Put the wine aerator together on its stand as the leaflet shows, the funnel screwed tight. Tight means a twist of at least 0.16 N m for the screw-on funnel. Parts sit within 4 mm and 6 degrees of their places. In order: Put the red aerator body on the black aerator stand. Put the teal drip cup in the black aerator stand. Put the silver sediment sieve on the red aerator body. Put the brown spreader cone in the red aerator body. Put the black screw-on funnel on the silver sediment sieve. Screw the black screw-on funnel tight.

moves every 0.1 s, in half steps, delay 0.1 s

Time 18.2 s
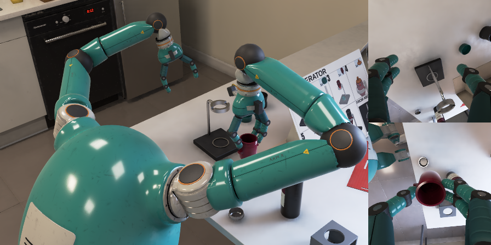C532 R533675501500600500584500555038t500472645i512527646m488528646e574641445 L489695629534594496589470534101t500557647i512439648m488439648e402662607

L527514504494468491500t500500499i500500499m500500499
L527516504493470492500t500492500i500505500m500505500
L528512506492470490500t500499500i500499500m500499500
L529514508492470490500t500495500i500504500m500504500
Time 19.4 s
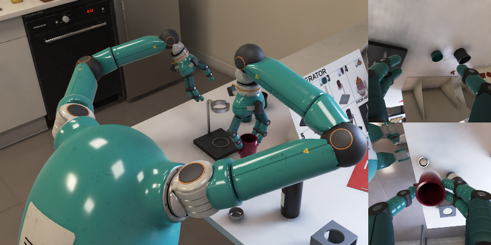C532 R533675501500600500584500555038t500472645i512527646m488528646e574641444 L510706632552585500544473586092t500554646i512445647m488445647e410670608

L541526501483474490500t500500499i500501500m500501500
L543528500483474490500t500495500i500505500m500505500
L545530499485474489500t500501500i500501500m500501500
L545530499485472491500t500495500i500505500m500505500
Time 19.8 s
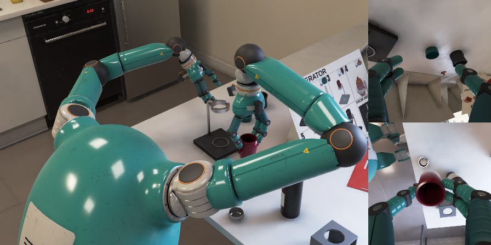C532 R533675501500600500584500555038t500472645i512527646m488528646e574641444 L519711632559581499524483595086t500552645i512448647m488448647e415674608

L545530499484472491500t500499500i500501500m500501500
L545530499483474490500t500495500i500505500m500505500
L540526499487478490500t500501500i500501500m500501500
L532520498491484493500t500497500i500504500m500504500
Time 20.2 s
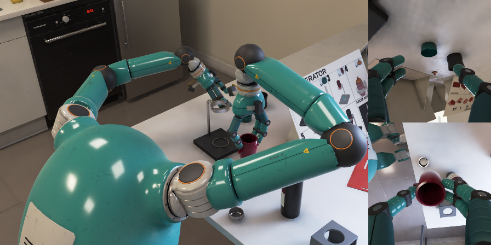C532 R533675501500600500584500555038t500472645i512527646m488528646e574641445 L529718632564577502504494600080t500549646i512452647m488452647e421679608

L520512501494490496500t500501500i500499500m500499500
L513508499497494497500t500501500
L504504500499496498500
hold
